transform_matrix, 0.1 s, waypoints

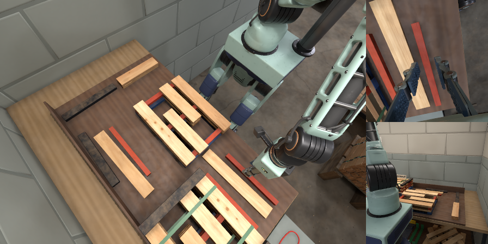R 388 306 905, -2 -1 -100, -100 -1 2, 35. Base. Camera 686 197 1535, -34 -25 -91, -73 68 8
matrix: 0.010 -1.000 -0.021 0.388 -1.000 -0.010 -0.011 0.306 0.011 0.021 -1.000 0.905; gripper: 0.035
base: 0.000 0.000 0.000

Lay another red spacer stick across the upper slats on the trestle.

matrix: 0.010 -1.000 -0.015 0.391 -1.000 -0.010 -0.003 0.319 0.002 0.015 -1.000 0.899
base: 0.001 0.000 -0.001
